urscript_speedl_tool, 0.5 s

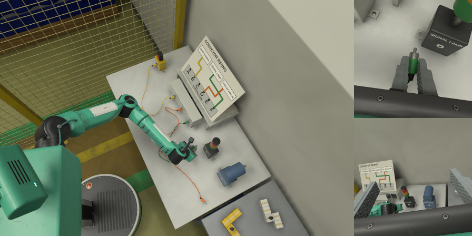R 14 800 -105, 71 15 69, 68 11 -73, 110. L 160 1353 390, 50 76 41, 64 0 -77, 13. Base. Camera 1460, 4 92 39, 100 -5 0

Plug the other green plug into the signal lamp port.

speedl(in_tool([0.000, 0.000, 0.000, 0.00, 0.00, 0.00]), a=5) # right
rq_move(0) # right
speedl(in_tool([0.014, 0.043, 0.009, -0.26, 0.00, 0.31]), a=5) # left
rq_move(255) # left
set_base([0.000, 0.000, 0.000])
